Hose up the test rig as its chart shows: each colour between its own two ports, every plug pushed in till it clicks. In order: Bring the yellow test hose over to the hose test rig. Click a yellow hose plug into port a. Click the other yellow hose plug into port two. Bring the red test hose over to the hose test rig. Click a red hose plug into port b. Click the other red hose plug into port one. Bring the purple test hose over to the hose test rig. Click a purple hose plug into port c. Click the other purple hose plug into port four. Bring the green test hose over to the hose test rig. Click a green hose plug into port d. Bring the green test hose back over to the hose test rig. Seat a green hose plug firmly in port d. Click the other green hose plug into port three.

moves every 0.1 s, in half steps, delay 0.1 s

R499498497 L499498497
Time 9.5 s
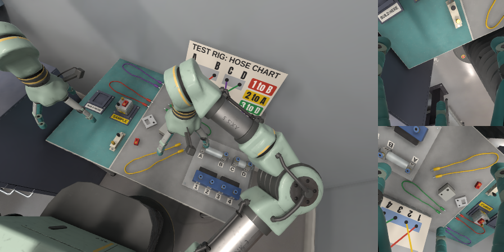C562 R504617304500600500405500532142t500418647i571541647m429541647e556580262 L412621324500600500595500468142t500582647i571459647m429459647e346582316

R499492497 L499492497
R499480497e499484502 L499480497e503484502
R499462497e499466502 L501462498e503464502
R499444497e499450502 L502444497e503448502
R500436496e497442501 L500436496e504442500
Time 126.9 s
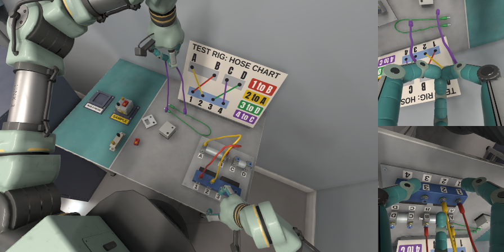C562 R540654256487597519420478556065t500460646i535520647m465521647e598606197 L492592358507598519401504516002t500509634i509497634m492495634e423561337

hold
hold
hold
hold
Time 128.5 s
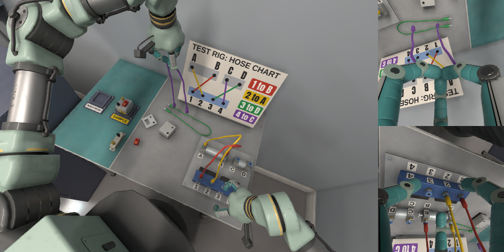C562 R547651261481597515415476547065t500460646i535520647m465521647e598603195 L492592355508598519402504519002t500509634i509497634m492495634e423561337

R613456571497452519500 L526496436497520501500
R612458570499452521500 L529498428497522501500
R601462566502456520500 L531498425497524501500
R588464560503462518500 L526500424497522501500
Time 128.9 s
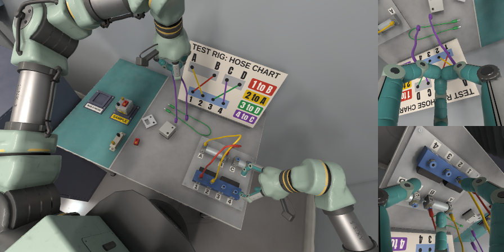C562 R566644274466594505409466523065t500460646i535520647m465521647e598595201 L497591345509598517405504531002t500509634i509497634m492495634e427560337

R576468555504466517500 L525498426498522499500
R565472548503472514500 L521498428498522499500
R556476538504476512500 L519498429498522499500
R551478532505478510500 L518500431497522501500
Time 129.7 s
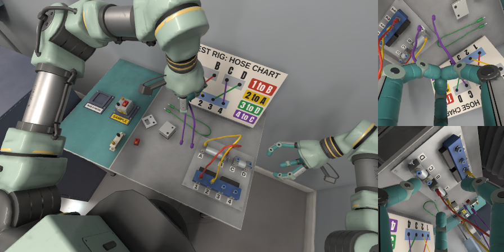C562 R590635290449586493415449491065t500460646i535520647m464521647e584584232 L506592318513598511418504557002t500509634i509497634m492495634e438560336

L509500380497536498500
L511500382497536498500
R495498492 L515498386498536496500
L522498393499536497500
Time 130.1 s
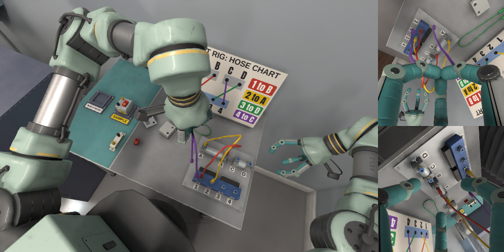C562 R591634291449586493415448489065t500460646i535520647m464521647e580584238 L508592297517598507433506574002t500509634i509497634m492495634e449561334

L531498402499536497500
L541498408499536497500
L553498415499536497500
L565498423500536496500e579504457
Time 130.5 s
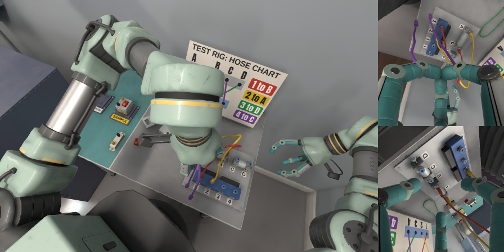C562 R592634291449586493415449489065t500460646i535520647m464521647e579584238 L514592279519598503451507587002t500509634i509497634m492495634e464560328

L576500435500536496500e574508457
L588500447500536493500
L592502463500536493500
L591500479501536491500
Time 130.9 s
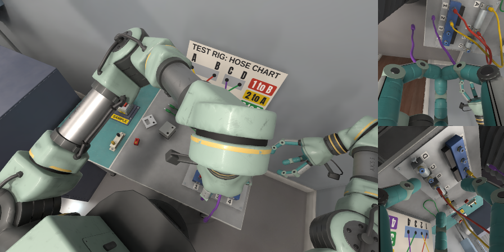C562 R592635291449586493415449489065t500460646i535520647m464521647e579584238 L528593266522598499472507596002t500509634i508497634m492495634e478560320

L589498497503534492500
L586496509503534492500
L583494526503534492500
L578494542504536490500
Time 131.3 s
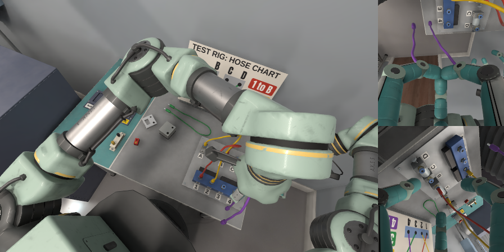C562 R592635291449586493415449489065t500460646i535520647m464521647e579584238 L545593264525597495494507600002t500508634i508497634m492495634e485560314

L570494558504534490500
L559496568504532490500
R487500494 L547496575504530490500
R483504494 L539498577504528490500
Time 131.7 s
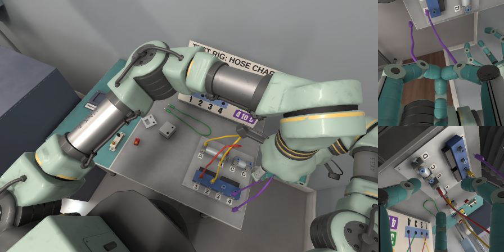C562 R592635291449586493415449489065t500460646i535520647m464521647e579584238 L559593273528596491516505599002t500508634i508497634m492495634e486560313

R475514491 L531496571503524492500
R467524489 L527496562503520492500
R460532489 L520494551503516495500
R459532491 L518496539502512497500
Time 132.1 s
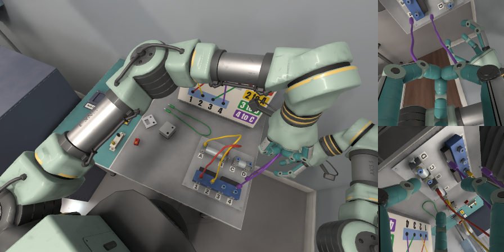C562 R589637291449586493415449489065t500460646i535520647m464521647e583585233 L566592286530595488531502595002t500508634i508497634m492495634e485561314

R465526492 L511496528502508497500
R473518495 L504498519502506497500
R482508495 L500498512
hold
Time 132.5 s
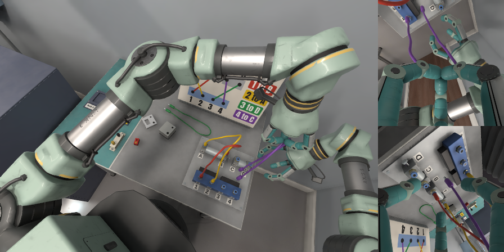C562 R583643290449586493415449489065t500460646i535520647m464521647e587588227 L569592292531594487538500593002t500508634i508497634m492495634e486561314

hold
hold
hold
hold
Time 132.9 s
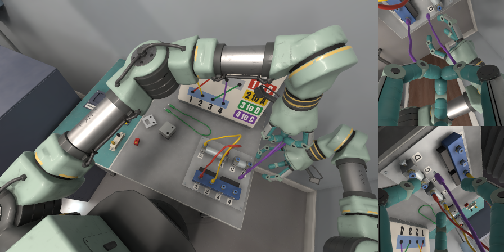C562 R582643289449586493415449489065t500460646i535520647m464521647e588589227 L569592293532594487538500592002t500508634i508497634m492495634e485561314

R492498497 L494498498
R491498499
hold
R494496498
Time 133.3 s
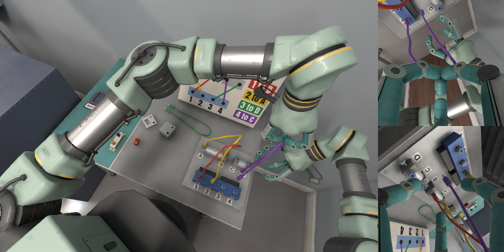C562 R582643289449586493415449489065t500460646i535520647m464521647e588589227 L569592293532594487538500592002t500508634i508497634m492495634e485561314

L496496500
hold
hold
hold
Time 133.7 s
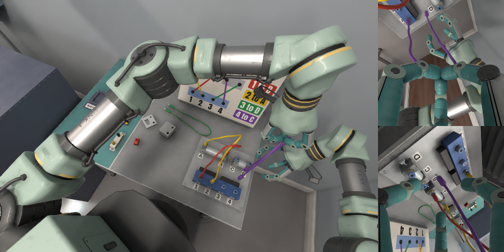C562 R582643289449586493415448489065t500460646i535520647m464521647e588589227 L569592293532594487538500592002t500508634i508497634m492495634e485561314

hold
hold
hold
hold
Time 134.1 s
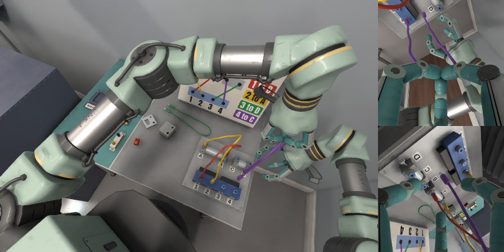C562 R582643289449586493415449489065t500460646i535520647m464521647e588589227 L569592293532594487538500592002t500508634i508497634m492495634e485561314

hold
hold
R488504500i499499500m501499500
R478512501t500504500i494497499m506496499
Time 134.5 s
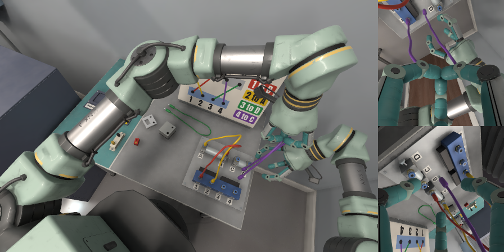C562 R582643289449586493415449489065t500460646i535520647m464521647e588589227 L569592293532594487538500592002t500508634i508497634m492495634e485561314

R464524501t500503500i497498500m503498500
R454532502t500503499i495498499m504498499
R451538502t500509498i490494497m510494497
R455538500502502501500t500502500i497499500m503499500
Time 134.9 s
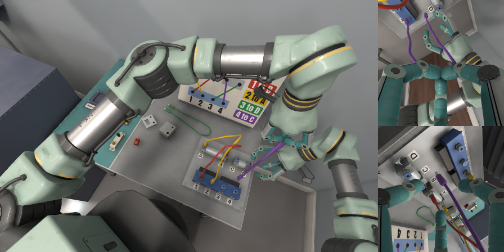C562 R577647290449586493415449489058t500463646i531518646m468518646e588592226 L569592293532594487538500592002t500508634i508497634m492495634e485561314

R462538497t500505500i494496499m506496499
R470536495t500496502i506503502m495503502
R477528495t500497501
R485518498
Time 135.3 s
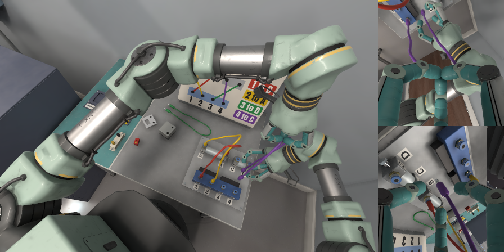C562 R571654290449586494415448489046t500467646i526515645m474515645e589598224 L569592293532594487538500592002t500508634i508497634m492495634e485561314

R489508498
hold
hold
Rt500504500i496498500m504498500
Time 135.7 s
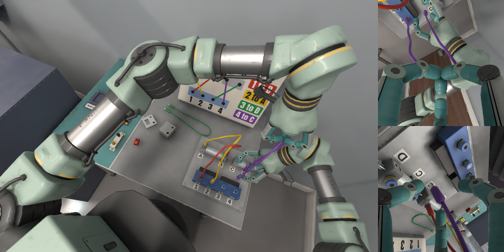C562 R569657290449586494415448489056t500464647i531518647m469518647e589600223 L569592293532594487538500592002t500508634i508497634m492495634e485561314

Rt500504499i495497499m505497499
Rt500503500i497499500m503498500
Rt500504499i495497499m505497499
Rt500508498i491495497m509495497
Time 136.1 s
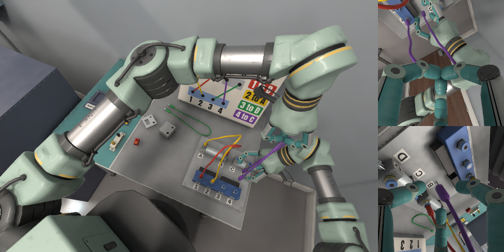C562 R569657290449586494415448489048t500467646i528516646m473516646e589600223 L569592293532594487538500592002t500508634i508497634m492495634e485561314

Rt500502500i499500500m501500500
Rt500503500i496498499m504498499
Rt500499502i502501502m498501502
Rt500502499i497498499m503498499
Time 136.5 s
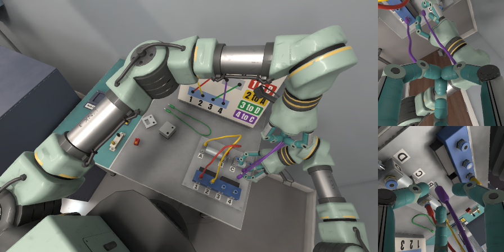C562 R569657290449586494415448489039t500472646i523514645m477514645e589600223 L569592293532594487538500592002t500508634i508497634m492495634e485561314

Rt500499500i502501501m498501501
Rt500503500i498499501m502499501
Rt500502500i498499500m502499500
Rt500501501i498499501m501499501
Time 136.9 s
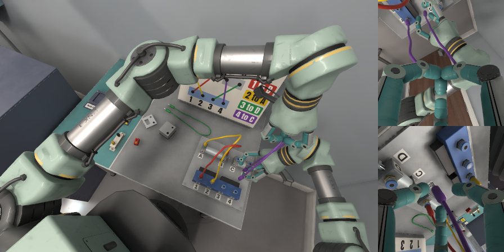C562 R569657290449586494415448489038t500473646i523513646m477513646e589600223 L569592293532594487538500592002t500508634i508497634m492495634e485561314

Rt500502500i497498499m503498499
Rt500507498i491495497m509495497
Rt500502499i497498499m503499499
Rt500504499i494496498m506497498
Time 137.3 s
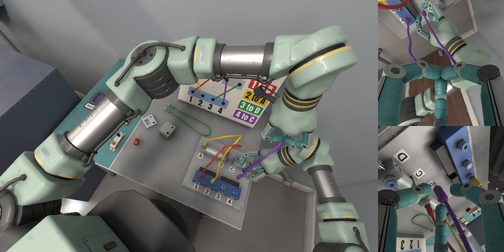C562 R569657290449586494415448489029t500476646i519511646m481511646e589600223 L569592293532594487538500592002t500508634i508497634m492495634e485561314

Rt500498501i502501501m498501501
Rt500503500i496498499m504498499
Rt500498501i502501501m498501501
Rt500503499i496498499m503498499
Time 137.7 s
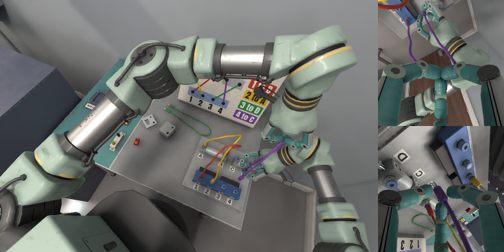C562 R569657290449586494415448489023t500478646i516509645m484509645e589600223 L569592293532594487538500592002t500508634i508497634m492495634e485561314

Rt500499501i502501502m497501502
Rt500504499i496498499m504498499
Rt500500501i503502502m498501502
Rt500502499i497498499m503498499
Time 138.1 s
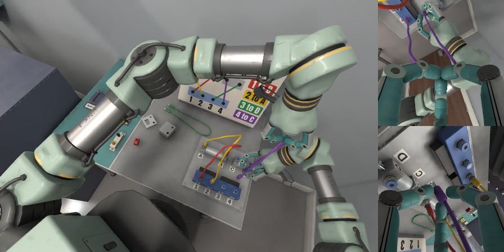C562 R569657290449586494415448489021t500480646i515508645m485509645e589600223 L569592293532594487538500592002t500508634i508497634m492495634e485561314

Rt500499501i504502501m497502501
Rm498501501
Ri503502501
Rt500503501i498499501m502499501
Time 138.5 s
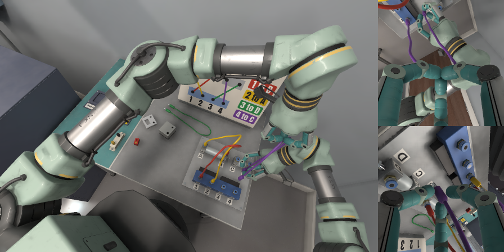C562 R569657290449586494415448489022t500480646i516509646m484509646e589600223 L569592293532594487538500592002t500508634i508497634m492495634e485561314

Rt500504500m504498500
Rt500505500i496498500
Rt500505500i495497500m504497500
Rt500505500m504498500
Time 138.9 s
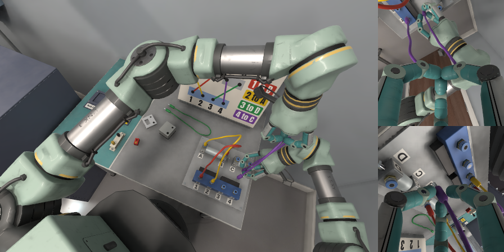C562 R569657290449586494415448489017t500484647i514508647m487508646e589600223 L569592293532594487538500592002t500508634i508497634m492495634e485561314

Rt500505500i495497500m504498500
Rt500503498i496498497m504498497
Rt500507496i489494494m510494494
Rt500512493i484491489m516491490
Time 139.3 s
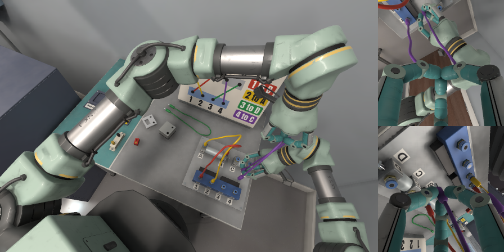C562 R569657290449586494415448489011t500487647i512507648m488507647e589600223 L569592293532594487538500592002t500508634i508497634m492495634e485561314

Rm516491490
L496498500
R496498502499500497500 L493502500
R496498507500500496500m515493491 L490506501
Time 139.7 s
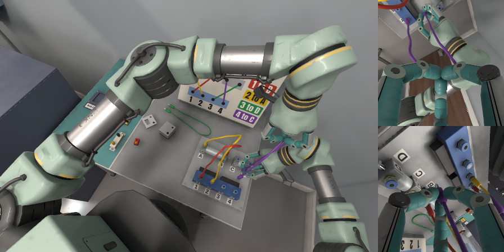C562 R569657290449586494415448489009t500488646i511506646m489506646e589600223 L569592293532594487538500592002t500508634i508497634m492495634e485561314

R495498516500500493500 L489514503
R495500523502500489500 L486520503
R493500533501500487500 L485526502
R493502541501500484500 L483526504
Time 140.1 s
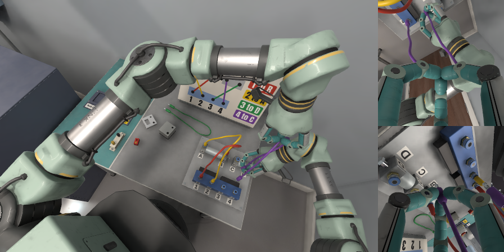C562 R569658292452587494413451489009t500488646i511506646m489506646e588600226 L568595293532594487538500592002t500508634i508497634m492495634e484563316

R494502543501500484500 L483526504
R493502541502500482500 L482526503
R493502533501500484500 L485528502499500502500
R493502526501500487500 L486526503e498528511
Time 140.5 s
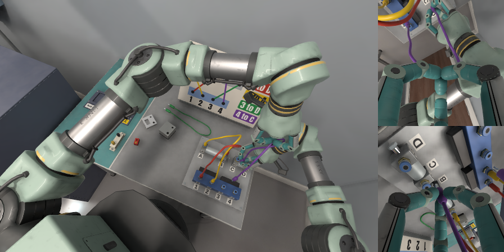C562 R569659300460592494409460489009t500488646i511506646m489506646e583598233 L565600294532594487538500592002t500508634i508497634m492495634e482567319

R494502517 L487522501e499528509
R497500508500500496500 L491514499
R498498503 L494506498
hold
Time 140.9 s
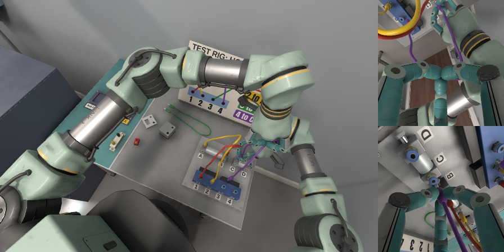C562 R568660304466594495407465488009t500488646i511506646m489506646e580597237 L564604295531594487538500592002t500508634i508497634m492495634e481571321

hold
hold
hold
R498498496502500497500
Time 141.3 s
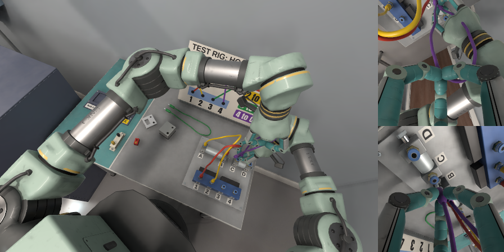C562 R568660304466594494407466488009t500488646i511506646m489506646e580597237 L563605295531594487538500592000t500508634i505497632m492495634e481571321

R498500496502500494500m516494491
R497504493501500491500
R497508493500500493500
R498510496
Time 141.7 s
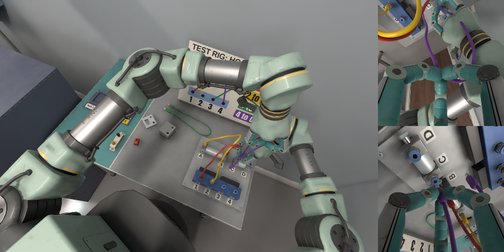C562 R568660304469595495406469488009t500488646i511506646m489506646e581597236 L563605295531594487538501592000t500508634i505497632m492495634e481571321

R498512496
R497510498501500498500
R497510498
R497508498
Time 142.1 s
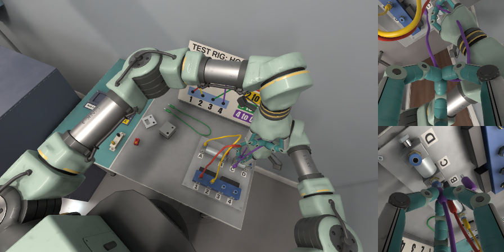C562 R569663304471596495405470488009t500488646i511506646m489506646e581598236 L563605295531594487538501592000t500508634i505497632m492495634e481571321

R497508498
hold
R497506498
hold
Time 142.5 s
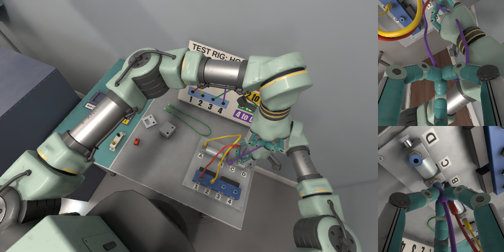C562 R568664304471596496405471488009t500488646i511506646m490506646e581599236 L563605295531594487538500592000t500508634i505497632m492495634e481571321

hold
hold
Ri484493491
hold
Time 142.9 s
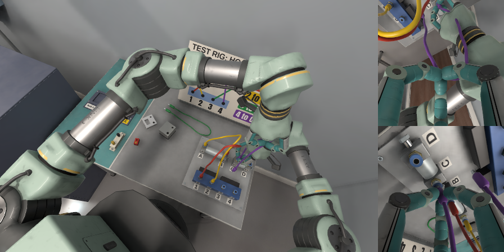C562 R569664304471596496405471488009t500488646i511506646m490506646e581599236 L563605295531594487538501592000t500508634i505497632m492495634e481571321

R498506496
R498512496
R498518496
R498522496
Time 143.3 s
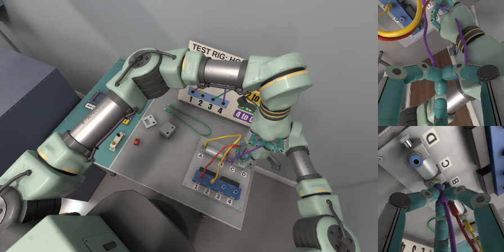C562 R569665304471596496405471488008t500489646i511507646m489507646e581599236 L563605295531594487538500592000t500508634i505497632m492495634e481571321

R497526498
R497530498
R497532498i485490491m515490491
hold
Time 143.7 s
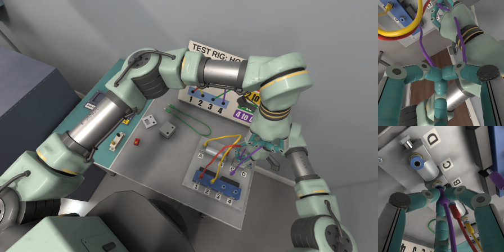C562 R569667304471596496405471488008t500490645i511508646m490507646e580601236 L563605295531594487538500592000t500508634i505497632m492495634e481571321

R496522495
hold
hold
R494514494
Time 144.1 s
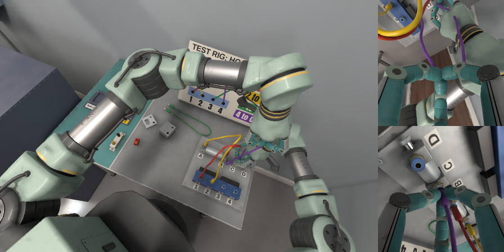C562 R569667304471596496405471488008t500491644i511508646m490508646e580601237 L563605295531594487538500592000t500508634i505497632m492495634e481571321

R494506494
R494498494
R496492495t500506497i488492493m511492493
R495492497t500502499i496498498m504498498
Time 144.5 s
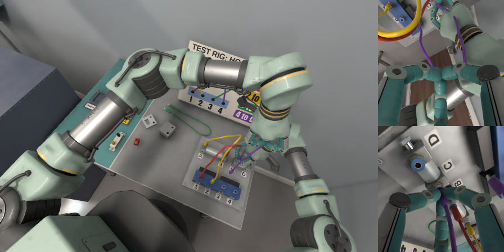C562 R569667304471596496405471488008t500490644i511507646m489507646e580601236 L563605295531594487538501592000t500508634i505497632m492495634e481571321

Rt500500499i500501500m500501500
Rt500499500i502502500m499502500
R495494497t500498500i502502500m498502500
Rt500497500i503502500m497502500
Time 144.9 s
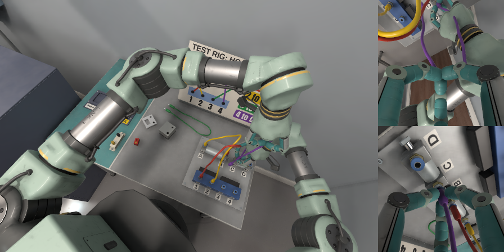C562 R569666304471596495405471488012t500488645i513508646m488508646e581600236 L564605295531594487538501592000t500508634i505497632m492495634e481571321

Rt500487501i509505500m490505500
Rt500485501
Rt500489501i507503500
Rt500496501
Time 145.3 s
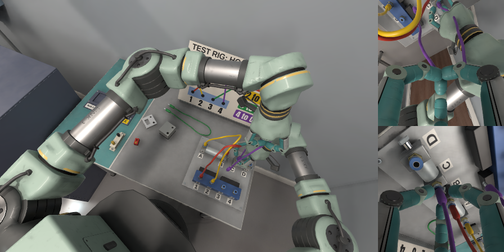C562 R569666304471596496405471488029t500477646i519512646m481512646e581600236 L563605295531594487538500592000t500508634i505497632m492495634e481571321

R499496497
R508490498
R522482499
R541466502
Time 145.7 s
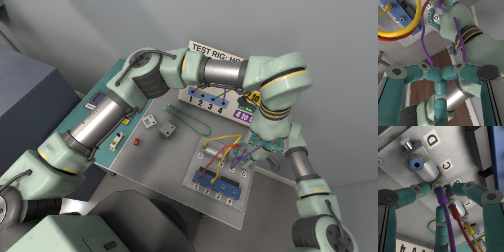C562 R569666304471596495405471488037t500473647i522513646m478514646e581600236 L563605295531594487538501592000t500508634i505497632m492495634e481571321

R557454503
R570444494501508503500
R570444478503516507500
R553450446504530512500
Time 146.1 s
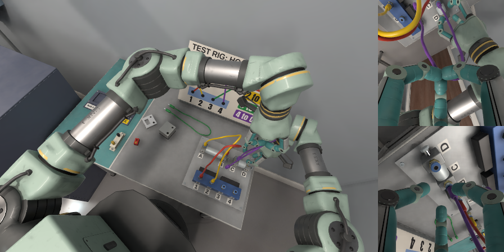C562 R579659304471596496405470489037t500473647i522513646m477514646e580595238 L563605295531594487538501592000t500508634i505497632m492495634e481571321

R529456417505540515500t500496500i504502500m496502500
R495464391505542518500t500487500i512506500m489506500
R466468384505538518500t500487500i512507500m488506500
R441474402504534517500
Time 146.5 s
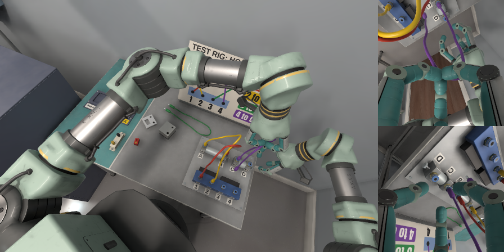C562 R586651293463593506408463508045t500469647i526515646m474515646e591594220 L563605295531594487538501592000t500508634i505497632m492495634e481571321

R427476428501530517500e525536407
R417480459499526516500m498501500
R417482478499522516500
R431486490500518512500
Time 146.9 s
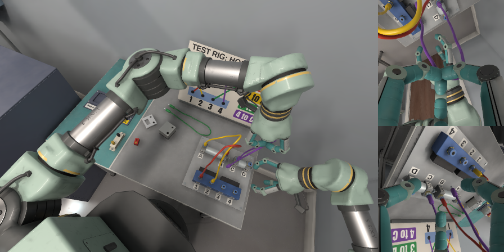C562 R575647278456589516415454525064t500460647i535520646m465520646e598599199 L563605295531594487538500592000t500508634i505497632m492495634e481571321

R450490492499512509500
hold
R488496497501502503500
hold
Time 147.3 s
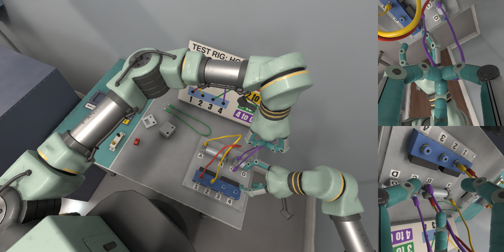C562 R565645277453586519420449533065t500460647i535520646m465520646e598602195 L564605295531594487538501592000t500508634i505497632m492495634e481571321

hold
hold
hold
hold
